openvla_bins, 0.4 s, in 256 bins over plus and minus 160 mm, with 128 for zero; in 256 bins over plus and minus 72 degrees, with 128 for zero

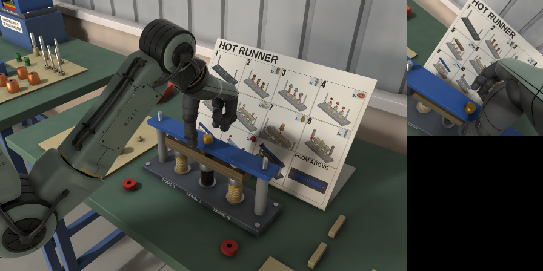R 8 -9 790, 0 83 56, 63 -43 64, 72, tips 20 10 148, 31 102 150, 8 102 150, -13 48 80. Base. Camera 597, -1 -83 -56

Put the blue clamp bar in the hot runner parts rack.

128 131 130 128 128 128 155 128 130 128 128 127 128 128 127 128 128 128 128 128 128 128
